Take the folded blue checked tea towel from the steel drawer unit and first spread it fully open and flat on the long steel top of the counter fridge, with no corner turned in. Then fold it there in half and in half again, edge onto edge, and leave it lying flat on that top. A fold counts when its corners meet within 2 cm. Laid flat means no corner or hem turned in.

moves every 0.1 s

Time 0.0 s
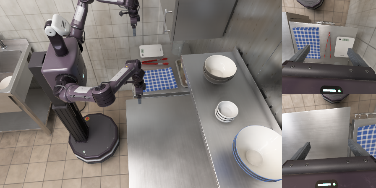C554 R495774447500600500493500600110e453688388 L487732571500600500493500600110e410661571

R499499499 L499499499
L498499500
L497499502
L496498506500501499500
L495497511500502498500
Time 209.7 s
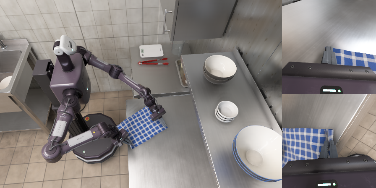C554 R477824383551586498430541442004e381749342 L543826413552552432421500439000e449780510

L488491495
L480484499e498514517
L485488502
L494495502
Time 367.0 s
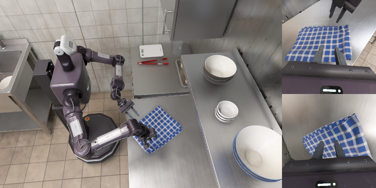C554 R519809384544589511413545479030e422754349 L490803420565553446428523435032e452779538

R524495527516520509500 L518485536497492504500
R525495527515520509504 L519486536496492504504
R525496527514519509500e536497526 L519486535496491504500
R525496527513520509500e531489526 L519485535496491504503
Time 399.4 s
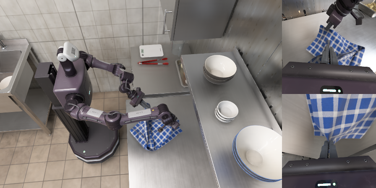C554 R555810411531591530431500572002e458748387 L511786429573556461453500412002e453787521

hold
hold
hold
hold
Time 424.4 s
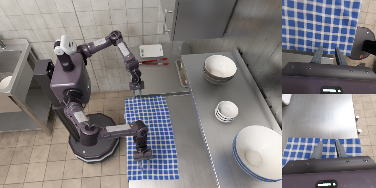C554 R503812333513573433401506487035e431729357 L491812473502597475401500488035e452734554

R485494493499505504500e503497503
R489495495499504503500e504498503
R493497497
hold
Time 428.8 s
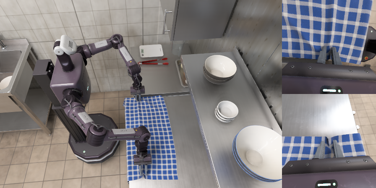C554 R500827331505571430400500493016e438738360 L492828474502596472400500493014e453743555

R499501501501500500492 L498502501500500500493
R499501500501500500493 L499502501500500501494
R499501500500500500493
R499501501500500500493
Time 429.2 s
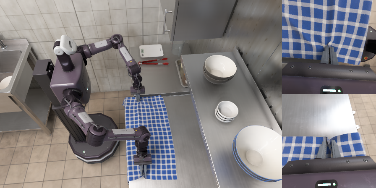C554 R500827331505572430400500494014e438738360 L492828474502596472400500493002e453743555

hold
R499501500501500500495
hold
hold
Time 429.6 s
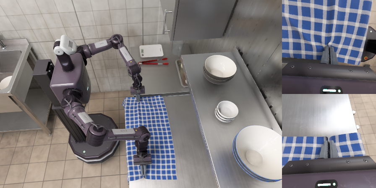C554 R500827331504572431400500494002e438738360 L492828474502596472400500493002e453743555

hold
hold
hold
hold
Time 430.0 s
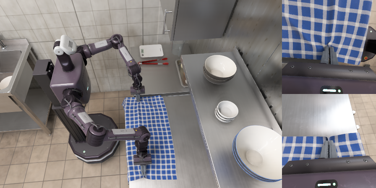C554 R500827331505572431400500494002e438738360 L492828474502596472400500493002e453743555

hold
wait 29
R505489500500499494500 L504491502501500494500
R511477499501499489500 L509479504502500488500
R512471499501500487500e483498488 L510471504501499486500
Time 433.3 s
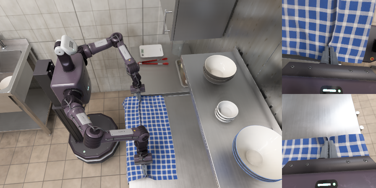C554 R503823330511572431401508493002e434736357 L495824474510596473401509494002e452740557

R512471499501500486500e483502488 L509470505501499486500
R513471498501500486500 L510471505501500486500
R513473499500500487500 L510474504501500487500
R508484500500500492500 L506484503501500492500
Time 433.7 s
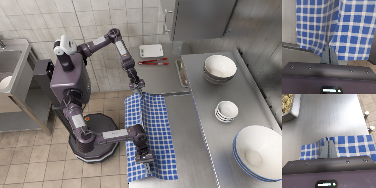C554 R510810329526569432405530493002e426737352 L499811476531592475405531493002e449734561

R501495500500500497500
hold
R499499501 L499500501
hold
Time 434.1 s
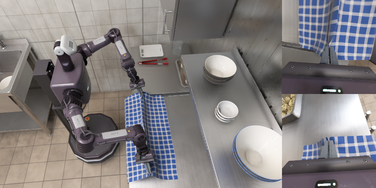C554 R510809329527569433405531493002e425737351 L500810476532591475405531493002e449733561

hold
hold
hold
hold
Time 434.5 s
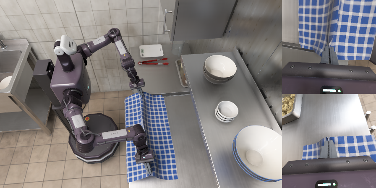C554 R510809329527569433405531493002e425737351 L500810476532591475405531493002e449733561

hold
hold
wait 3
R508482501500500493500 L508483502500500493500
R517466501501500486500 L517467504500500487500
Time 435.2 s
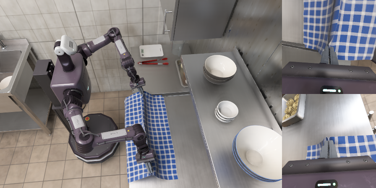C554 R513804329532567433408537493002e424736351 L503805476538589475408538493002e449732561

R519461501501500484500 L520461505500500485500
R520461501501500484500 L521461504501500485500
R523461500501501485500 L523461503501500486500
R524461500500501486500 L524461502501500487500
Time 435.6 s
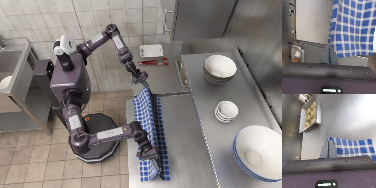C554 R523788329546559434419558495002e421736349 L513788477557579476418557494002e446726563

R526460501500500487500 L526461502501500487500
R525460500500500489500 L527461501501500488500
R522465498500501491500 L528466499500501492500e500489492
R519472497500502492500 L531472497499502494500
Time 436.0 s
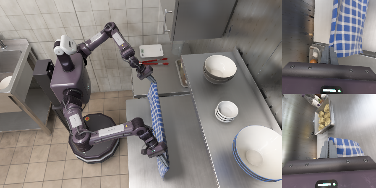C554 R534772328554552434428570496002e424732351 L526773477568570476428569495002e445721561

R514481495500504494500 L534482494498503497500
R509489493500506496500 L535490491497504499500
R506495492499506497500 L536495489496505499500
R504497491499507498500 L537498488496505498500
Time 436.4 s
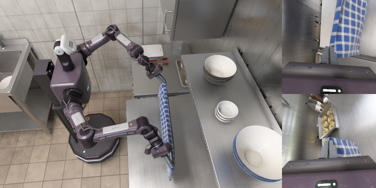C554 R538768325552549430432573501002e429730355 L540768473567567469429570497002e448722555

R504497491500507498500 L536498488497506496500
R504497492500506498500 L536499489498506495500
R503497492499506497500 L536499489499506493500
R503497492499507497500 L536499488499507491500
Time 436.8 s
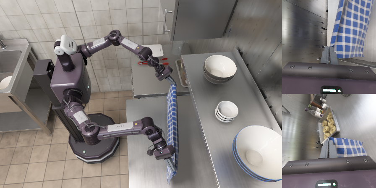C554 R541767320545547424435576508002e434729359 L560768467569560460435576502002e453726545

R503497491500507497500 L536498488500507490500
R504497491500506497500 L537499489500507489500
R504497491499506497500 L537500488501507487500
R503497493499506497500 L534500489502506487500
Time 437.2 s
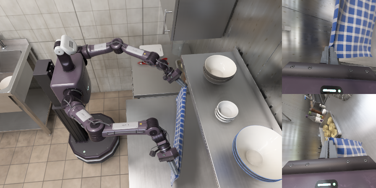C554 R544767316539544420439578514002e440729363 L577768461574549453449586509002e456733530

R501498496 L519499494502504491500
hold
hold
hold
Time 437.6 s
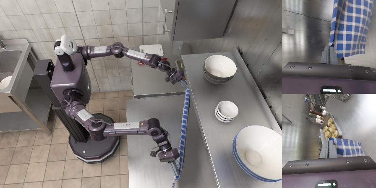C554 R544767315539544419440579514002e441730364 L581767459575545452454588512002e457736523

hold
hold
R498500500 L497501501
R498499500 L495500502
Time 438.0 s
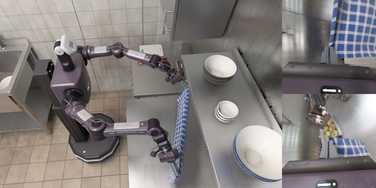C554 R544767315539544419440579514002e441730364 L581768459575545452454588512002e457736523

hold
L496499503
R498499501
hold
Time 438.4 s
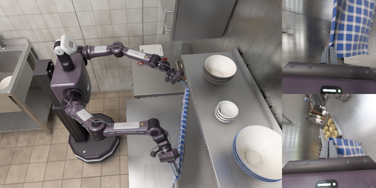C554 R544767315539544419440579514002e441730364 L580768460575545452454588512002e457736525

hold
hold
hold
hold
